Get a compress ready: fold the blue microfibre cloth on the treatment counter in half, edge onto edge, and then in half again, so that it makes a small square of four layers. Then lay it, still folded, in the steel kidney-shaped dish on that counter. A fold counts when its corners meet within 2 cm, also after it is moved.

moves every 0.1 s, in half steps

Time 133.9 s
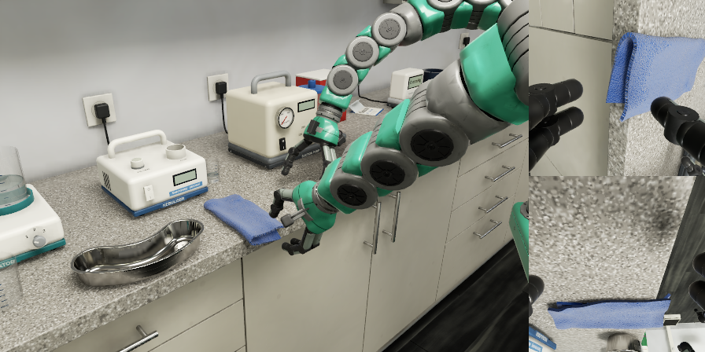C524 R523605483462587467565500424110t500436645i512563646m488563647e603513515 L509607430454570554455429554050t500534646i512467646m488467646e571515358

hold
R503498501t500503500i500497500m500498500 L499500503499500496500t500503500i500497500m500497500
R514486503508502499500t500508500i500491500m500493500 L484494515489500489500t500508500i500491500m500491500
R527472504518504497500t500512500i500488500m500489500 L472484532478500483500t500514500i500486500m500486500
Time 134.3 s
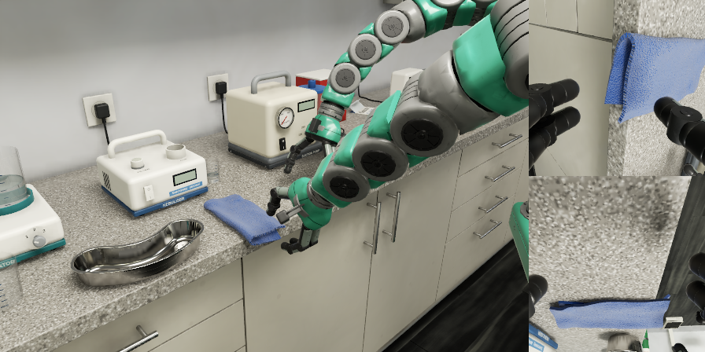C524 R524604484462587469565501424104t500439645i512560646m488561647e604511514 L508607431456573552452432556055t500537646i512465646m488465646e570513361

R539462506525504497500i500488500m500489500 L464476546472500477500t500517500i500483500m500483500
R544460509526504496500t500507500i500488500m500489500e536432426 L464474550469500475500t500513500i500487500m500487500
R547458510528506496500t500504500i500488500m500489500e537436419 L461474549469500475500i500492500
R549458509530506495500t500504500i500488500m500489500e540444416 L460476547469500475500e459484627
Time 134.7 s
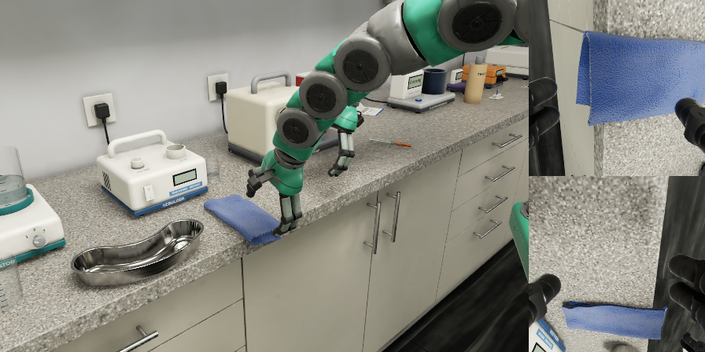C524 R534594486463593491561516423078t500450645i512544646m488546647e612497499 L499602441473591533442458569088t500553646i512448647m488448647e563505385

R545462506528504496500t500506500i500488500m500489500e537454417 L460482547471500475500e457496632
R540470504526504496500t500508500i500495500m500489500e531466419 L463490549472500477500e456512631
R533478502525504497500t500509500i500495500m500495500e524476424 L465502548473500480500
R528484500525504497500t500509500i500497500m500495500e518484431 L468514545476500482500
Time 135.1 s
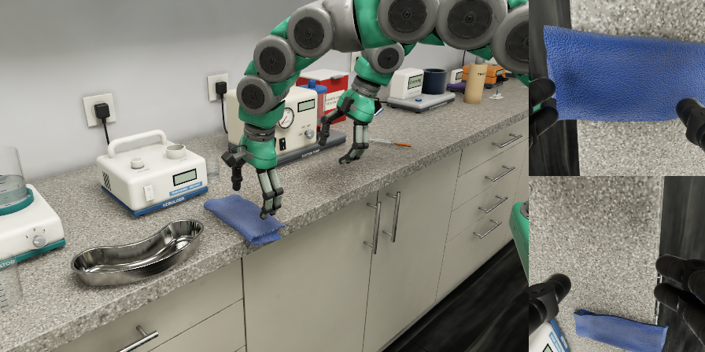C524 R542589488465593510559530425060t500458645i512536646m488536647e619489482 L492601451489598514437483575089t500554646i512447647m488448647e553507411

R525488499522504496500t500502500i500499500m500499500e515490432 L468524540478500483500
R527490498522504496500t500506499i500493499m500492498e514494430 L468530534481500484500
R528490500524504495500t500503500i500499500m500498500 L471534530482500486500
R530488499525504497500t500505500i500499500 L481540522487500490500
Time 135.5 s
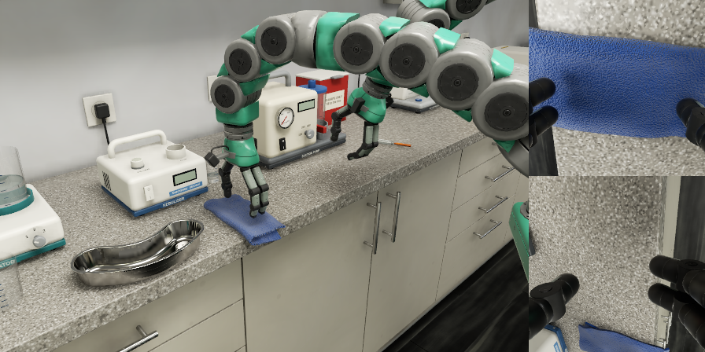C524 R548586488468591527558541430051t500464645i512532646m488531646e623488468 L486607458501600500436501577089t500554646i512447647m488448647e541521427

R530486499523506498500t500507500i500496500m500496500 L491544510
R519490499516504498500t500502500i500501500m500501500 L497530499
hold
hold
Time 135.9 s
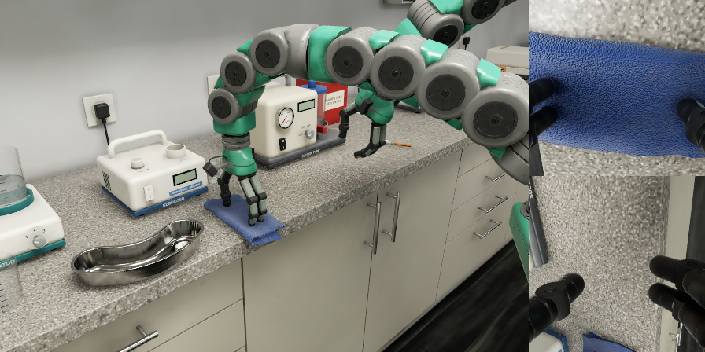C524 R551585488469588536557547433048t500467645i512532646m488532646e626489457 L486612458502600499436502577089t500554646i512447647m488448647e539527430

hold
hold
L500502500
L500504500
L500504500
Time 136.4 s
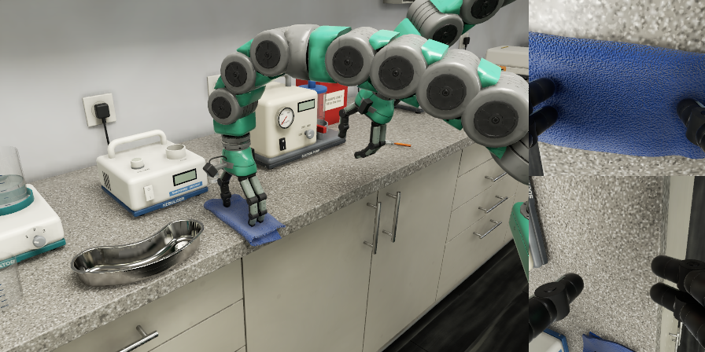C524 R551585488469588536557547433049t500466645i512533646m488533646e626489457 L486612458501600499436502577089t500554646i512447647m488448647e539527430

hold
L500502500
L500504500t500501500
L504504500500510500500
L511502502500522500500i500499500
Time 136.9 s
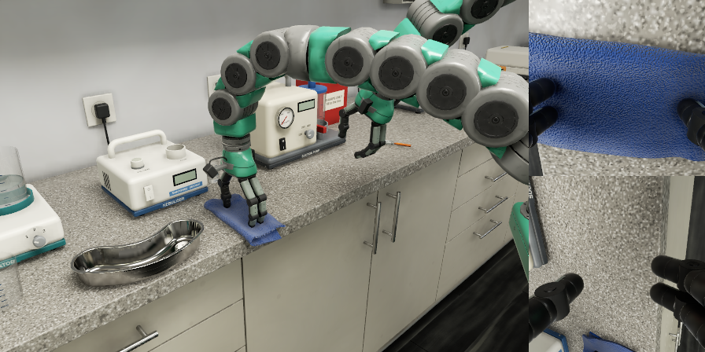C524 R551585488469588536557547433049t500466645i512533646m488533646e626489457 L486612458501600499438501578090t500554646i512448647m488448647e539526430

L517502504500532500500m500499500
L517502504500534500500t500500499
L514502503500534500500
L514502503500532500500
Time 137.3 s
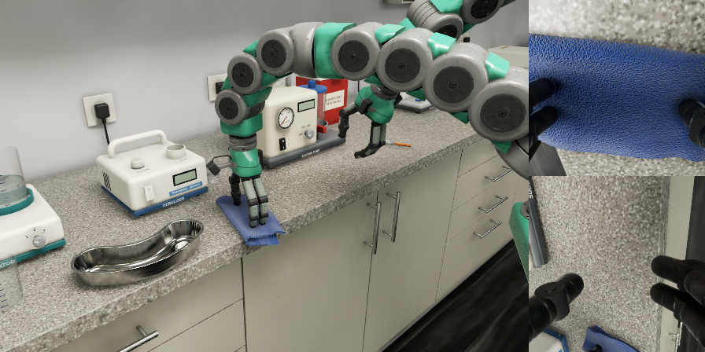C524 R551585488469588536557547433049t500466645i512533646m488533646e626489457 L489612459501600499454501589090t500554645i512447647m488448646e541524430

L517502504500532500500
L517502504500534500500i500499500
L517502504500534500500t500500501m500498500
L516502502500534500500
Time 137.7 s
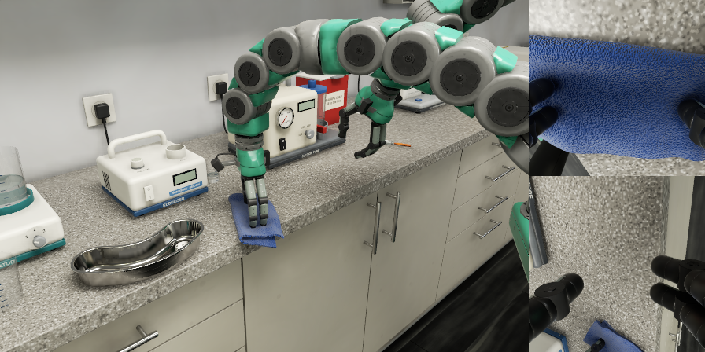C524 R551585488470588536557547433049t500466645i512533646m488533646e626489457 L493613460501600499479501598090t500554645i512447647m488447647e544522431

L516502502500534500500
L516504502500534500500
L517504504500534500500
L517504504500532500500
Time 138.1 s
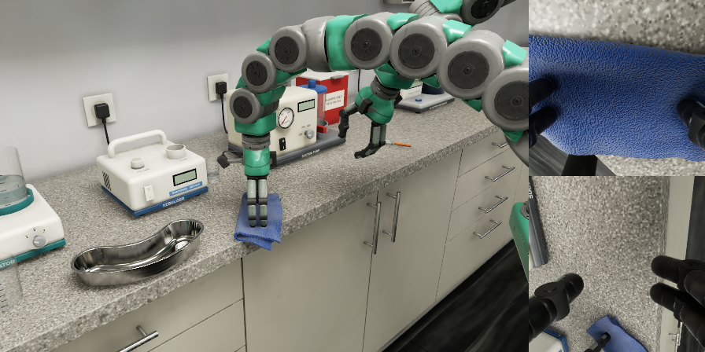C524 R551585488470588536557547433049t500466645i512533646m488533646e626489457 L496613460500600498503502600090t500554646i512446647m488447647e546520431

L515504505500532500500
L515502505500534500500
L517502504500534500500i500501500
L519502504500534500500t500501500
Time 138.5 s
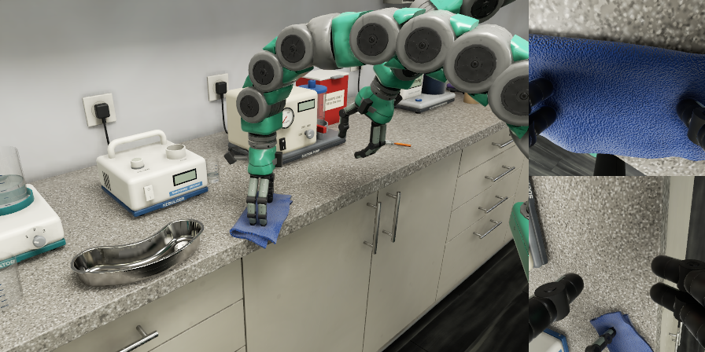C524 R551585488470588536557547433049t500466645i512533646m488533646e626489457 L499612461500600499525501597090t500553646i512446647m488446646e549519431

L519504504500534500500
L517504504500534500500
L515504505500534500500i500501500m500500501
L515504505500534500500t500502500
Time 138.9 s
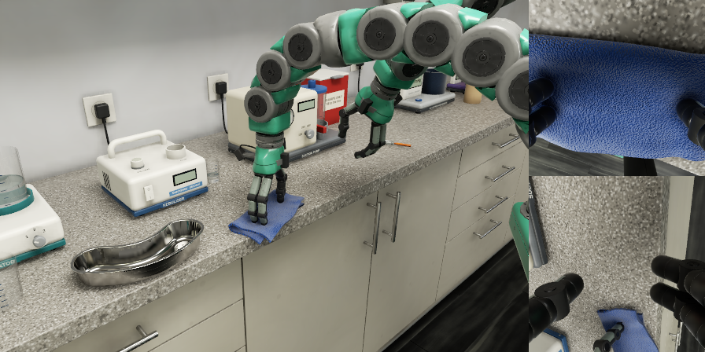C524 R551585488470588536557547433049t500466645i512533646m488533646e626489457 L503613462499600499547501588090t500553646i512446646m488446647e552517431

L514504503500532500500m500501500
L516504502500532500500m500501500
L517504504500534500500m500501500
L517504504500534500500m500501500
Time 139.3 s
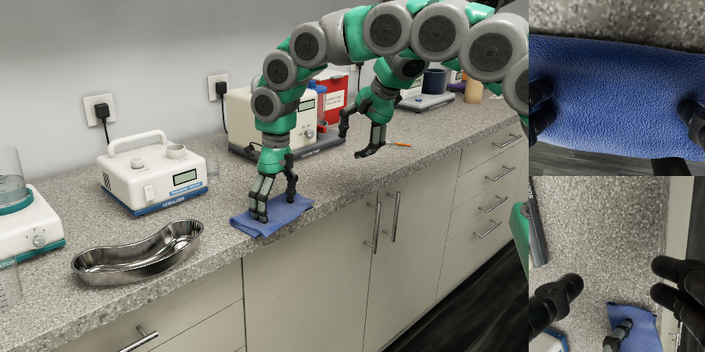C524 R551585488470588536557547433049t500466645i512533646m488533646e626489457 L505613462499600499564501577090t500554646i512447646m488446647e554516431

L511504502500524500500
Li500501501
hold
hold
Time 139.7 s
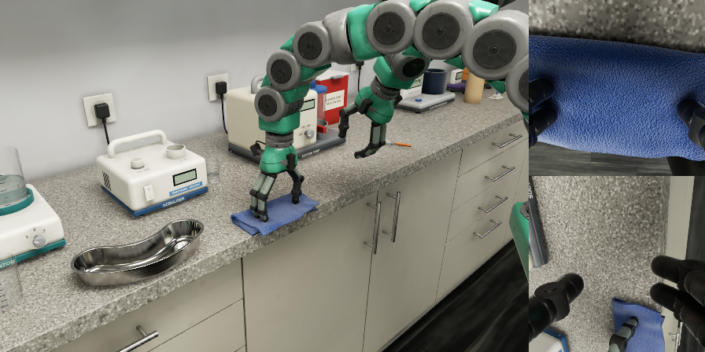C524 R551585488469588536557547433049t500466645i512533646m488533646e626489457 L507613463499600499573501568090t500554645i512447647m488447647e555515431

R497504493503498501500t500504500i500496500m500496500 L502482499504492499500t500497500i500505500m500505500
R496508484m500495500 L501462497510484498500t500491500i500510500m500510500
R493510477503496503500t500504500i500496500 L499454492515478499500t500488500i500511500m500512500
R489512472504494505500t500504500i500496500m500496500 L500458483516476498500i500511500m500512500
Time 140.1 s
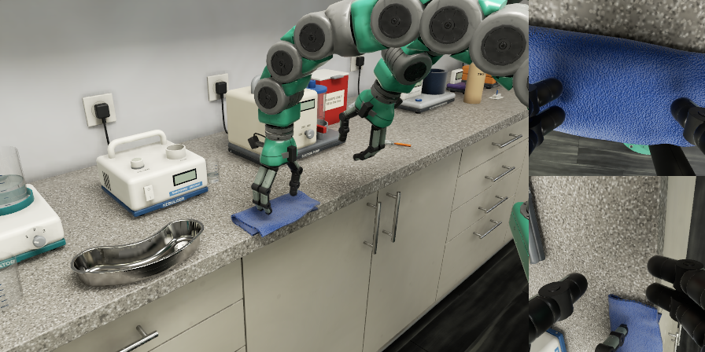C524 R551586485468587537557549434042t500470645i512530646m488529647e625490454 L507607462499600505567497574075t500547646i512455647m488455647e556511427

R486516469505494507500t500505499m500496499 L501470474518472497500t500494500i500512500m500512500
R486518465507494506500t500501500i500499500m500498500 L499480470520470497500t500496500i500512500m500512500
R487520462507492506500t500503500i500498500m500497500 L500488468520468497500t500495500i500512500m500512500
R485520461507492506500t500509498i500493499m500493499 L501492463520468497500t500491500i500505500m500505500
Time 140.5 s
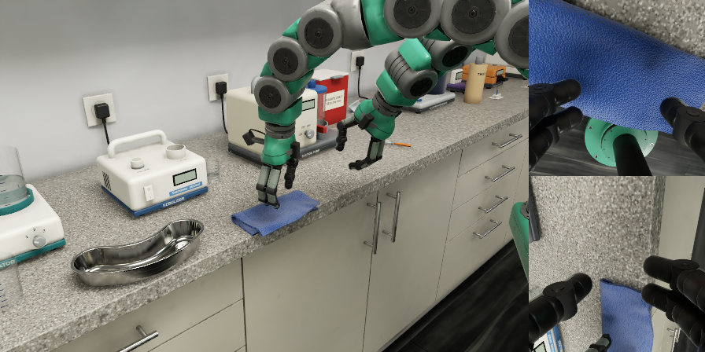C524 R548589478462584539558554439037t500473645i512527646m488526646e625494445 L507602457499598519549484586055t500540646i512468647m488468647e557506414

R485522461507492506500t500501500i500499500m500499500 L500494461520468497500t500488500i500506500m500505500
R485522461507492506500t500498501m500502501 L500492461521470498500t500495500i500502500m500501500
R486522463507492506500m500504501 L502494461521470498500t500492498i500510498m500510498
R484522463507492508500 L501494463521468498500t500498500i500502500m500502500
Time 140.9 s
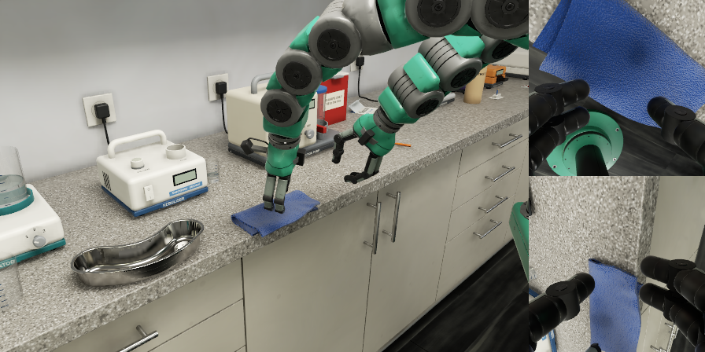C524 R544594470457580541559560446034t500474645i512525646m488525647e624499436 L507600449494594533529470591041t500531645i512473647m488473647e559503398

R482524464505496507500 L503498464520468497500t500496499i500503499m500503499
R479524463505498507500 L502498465520468497500t500489498i500507499m500506499
R478526466504498505500 L505506468520470497500t500500501i500499500m500499500
R480528469504500505500 L504508471521470498500t500501501m500497501
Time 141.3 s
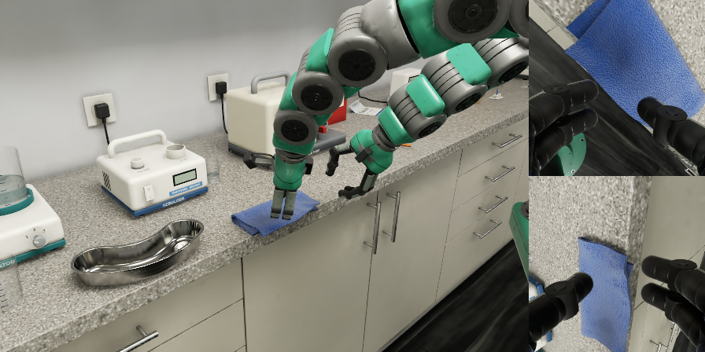C524 R540599463452577543557564449035t500473646i512526646m488526647e623507426 L508600442488589544507456590027t500523644i512479646m488479645e562503384

R480530469504500505500 L506510476520470497500i500495501
R481528469505500507500 L505512479520468497500
R482524470 L504516481520468497500m500499500
R484522474502500506500 L508522482520470497500
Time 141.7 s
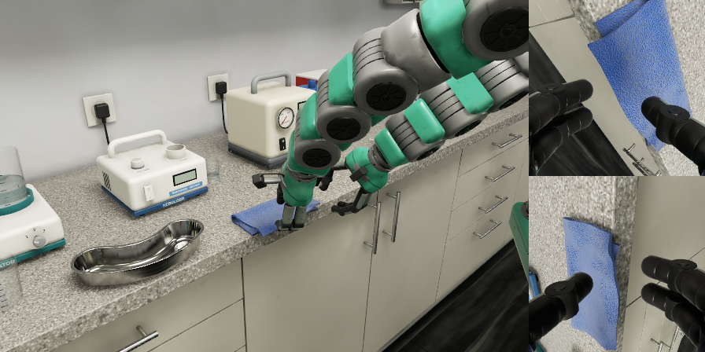C524 R536604456450573546555568451035t500473646i512526646m488526647e620515418 L509603438478582553486444581036t500527645i512474647m488474647e565506373

R483520479 L505522481521470498500
R486516480503498503500 L508524482521468498500
R490512485503498503500 L506520483520468497500
R493508488 L507520484518470497500
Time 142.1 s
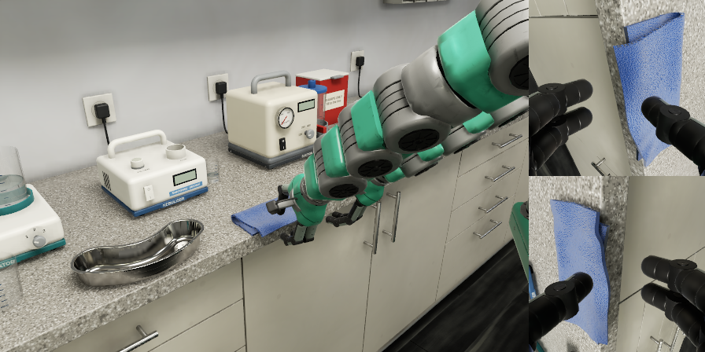C524 R533608452448571547553570453035t500473646i512526646m488526647e619520413 L510607434467574559468433567036t500527645i512474647m488474647e567513361

R496504495 L502510489511482500500
R499502498 L503504497504494500500
hold
hold
